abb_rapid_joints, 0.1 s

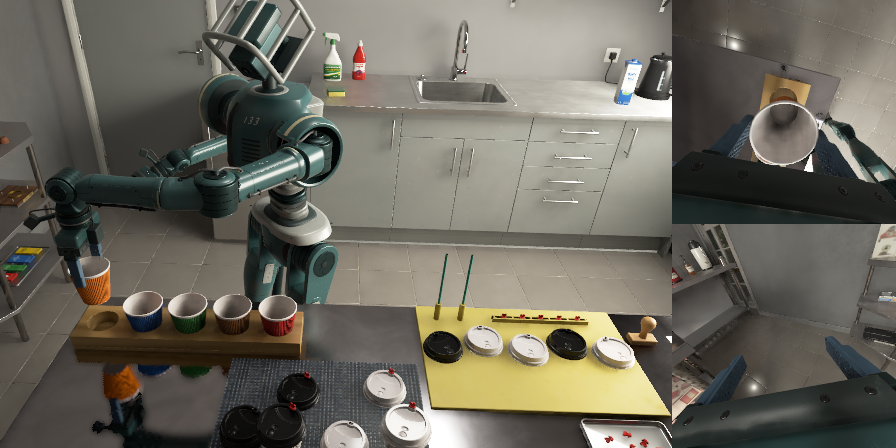R joints -48 33 20 133 13 -22 26, 363 -370 85, 93 0 -38, 0 -100 0, 110. L joints 93 19 -91 61 -87 91 3, 586 127 192, 0 0 -100, -62 -78 0, 82. Torso joints 501. Base. Camera 742 1199 898, -53 -67 -52, -79 61 3
T_ROB_R: MoveAbsJ [-48.0,33.3,20.3,132.7,13.0,-22.0,25.9], vmax, fine, tool0;
T_ROB_R: g_MoveTo 110.0;
T_ROB_L: MoveAbsJ [93.1,19.2,-90.9,60.9,-87.4,91.3,3.2], vmax, fine, tool0;
T_ROB_L: g_MoveTo 82.3;
Set_torso [500.5];
Set_base [0.0,0.0,0.0];

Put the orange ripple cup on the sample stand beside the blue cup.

T_ROB_L: MoveAbsJ [90.8,19.5,-91.7,61.3,-88.5,88.9,3.3], vmax, fine, tool0;
T_ROB_L: g_MoveTo 80.5;
